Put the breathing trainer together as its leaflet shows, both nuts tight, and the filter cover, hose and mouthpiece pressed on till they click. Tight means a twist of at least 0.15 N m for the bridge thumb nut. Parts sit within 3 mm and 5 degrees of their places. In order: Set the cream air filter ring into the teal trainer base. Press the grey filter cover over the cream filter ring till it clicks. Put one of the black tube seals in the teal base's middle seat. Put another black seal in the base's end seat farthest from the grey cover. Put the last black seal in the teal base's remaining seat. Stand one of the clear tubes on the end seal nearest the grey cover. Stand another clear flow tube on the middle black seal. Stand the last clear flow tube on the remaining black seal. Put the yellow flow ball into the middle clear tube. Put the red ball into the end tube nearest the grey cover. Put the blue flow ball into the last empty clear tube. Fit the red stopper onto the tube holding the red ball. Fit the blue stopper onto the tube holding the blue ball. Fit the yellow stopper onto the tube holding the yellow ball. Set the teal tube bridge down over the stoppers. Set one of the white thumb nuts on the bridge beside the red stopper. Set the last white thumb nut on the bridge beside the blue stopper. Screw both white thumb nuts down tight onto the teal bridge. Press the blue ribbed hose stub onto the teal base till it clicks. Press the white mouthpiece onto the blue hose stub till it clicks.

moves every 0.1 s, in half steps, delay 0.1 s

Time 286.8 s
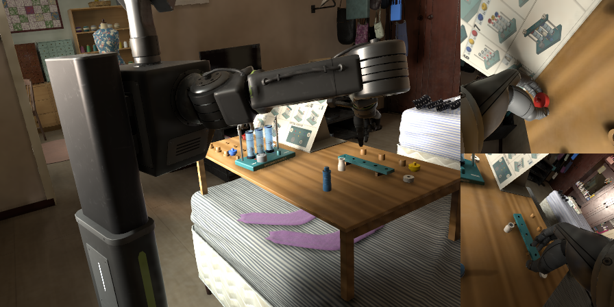C518 R585585515500600500545500590028t512519605i520560605m505560606r492534555l482533550e561523422 L504613659491598515413500451028t513482605i520442605m505442605r492466555l482467550e434542597

L499490498i499508498r500500498l501500498
L499480496m499508498r500500498l501500498
L500464487500504500500r500500498e490474505
L498450472500508500500r500500498l500500498e474458509
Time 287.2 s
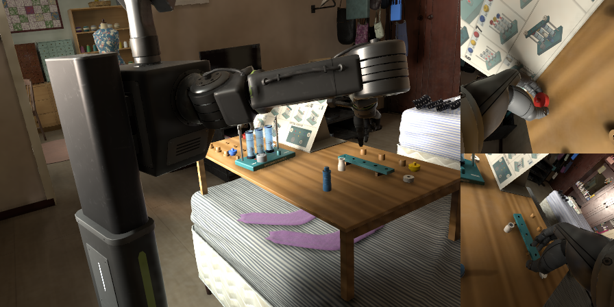C518 R585585515500600500545500590028t512519605i520560605m505560606r492534555l482533550e561523422 L504612659491598516413500451027t513482605i520443605m505443605r492466552l483467547e434542597

L500440446498516499500e455442509
L500434418498526499500r500500498l500500498
L502436392498536499500
L502440375500544500500
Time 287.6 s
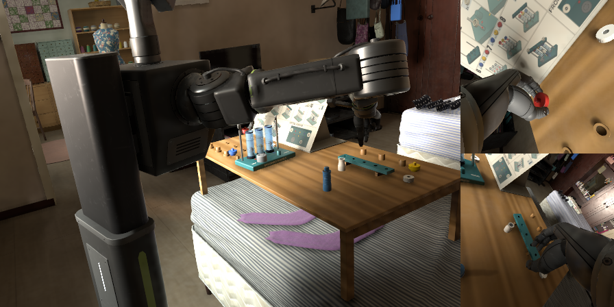C518 R585585515500600500545500590028t512519605i520560605m505560606r492534555l482533550e561523422 L504603651493598516409500459026t513482605i520443605m505443606r492467550l482467545e428534598

L503444367498548499500r500499498l500499499
L503446365498550499500
L503446367498550499500e457470497
L502448369498552499500
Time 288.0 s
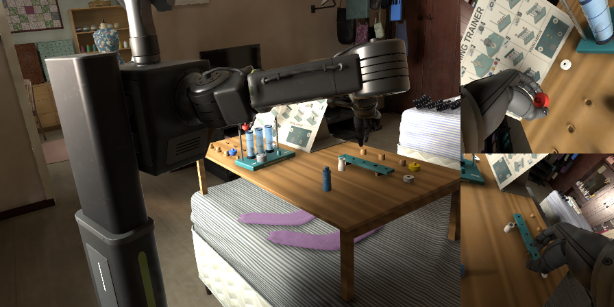C518 R585585515500600500545500590028t512519605i520560605m505560606r492534555l482533550e561523422 L505595632497598518402500482026t513482605i520443605m505443606r492466548l482466544e417527599

L502448369498552501500
L502448369498552501500
L503448367498552501500
L505448366498552499500
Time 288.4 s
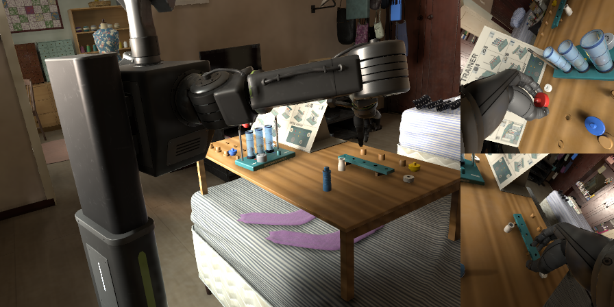C518 R585585515500600500545500590028t512519605i520560605m505560606r492534555l482533550e561523422 L506587612502598518400500509026t513482605i520443605m505443606r492466548l482466544e411523598

L504452370498548499500e497480497
L504456378500542500500
L502466390498534499500
L501480406498526501500
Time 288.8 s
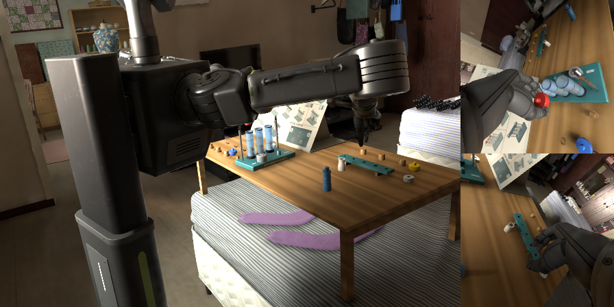C518 R585585515500600500545500590028t512519605i520560605m505560606r492534555l482533550e561523422 L507580593506598517406500533026t513482605i520443605m505443606r492466548l482466544e410520598

L501496429498516501500
L500510452
L500516473t500486496r499499499l500499499
L500516487
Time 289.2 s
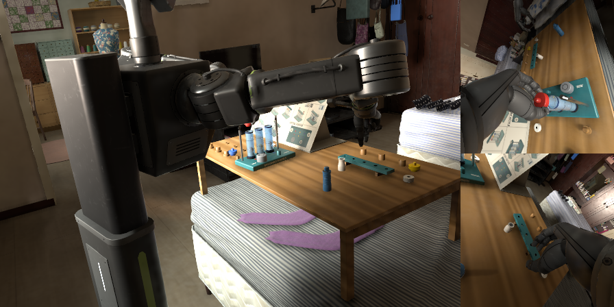C518 R585585515500600500545500590028t512519605i520560605m505560606r492534555l482533550e561523422 L507579582507598516409500541026t513482605i520443605m505443606r492466548l482466543e412519598

L498510493
L499506498
hold
hold
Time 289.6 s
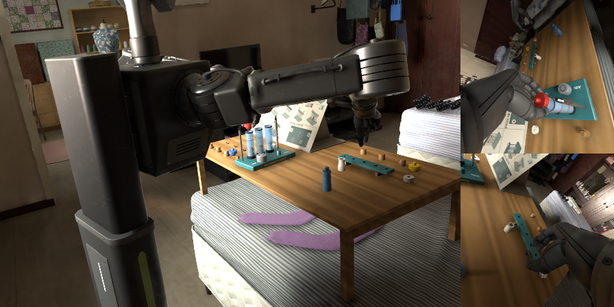C518 R585585515500600500545500590028t512519605i520560605m505560606r492534555l482533550e561523422 L507581581507599516409500542026t512482604i520443605m505443606r491465547l482465543e412519598

hold
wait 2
L496500499505500497500
L496504501513500491500
L494508500516500490500
